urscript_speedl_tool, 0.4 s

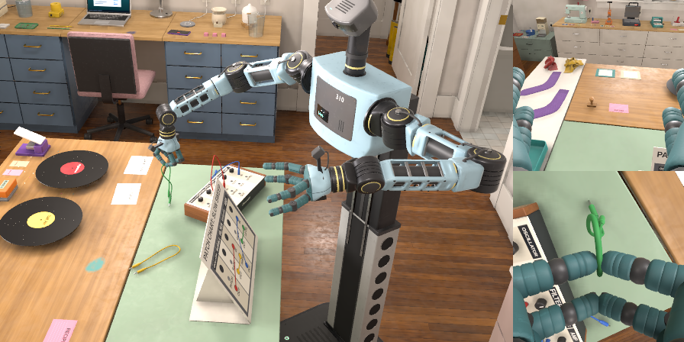R -307 1202 1882, 0 100 0, -77 0 64, 1, tips 19 -8 110, 19 9 110, -19 5 109, -19 -5 110. L 53 743 1079, -99 15 -5, -6 0 100, 112, tips 19 66 131, 19 -66 131, -19 -66 131, -19 66 131. Base. Camera 1374, 1 54 84, 100 -2 0

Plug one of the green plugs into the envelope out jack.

speedl(in_tool([-0.058, 0.048, -0.031, 0.00, 0.00, 0.35]), a=5) # right
rq_move(255) # right
set_thumb([0.000, 0.000, 0.000]) # right
set_index([0.000, 0.000, 0.000]) # right
set_middle([0.000, 0.000, 0.000]) # right
set_ring([0.000, 0.000, 0.000]) # right
speedl(in_tool([0.000, 0.000, 0.000, 0.00, 0.00, 0.00]), a=5) # left
rq_move(0) # left
set_thumb([0.000, 0.000, 0.000]) # left
set_index([0.000, 0.000, 0.000]) # left
set_middle([0.000, 0.000, 0.000]) # left
set_ring([0.000, 0.000, 0.000]) # left
set_base([0.000, 0.000, 0.000])
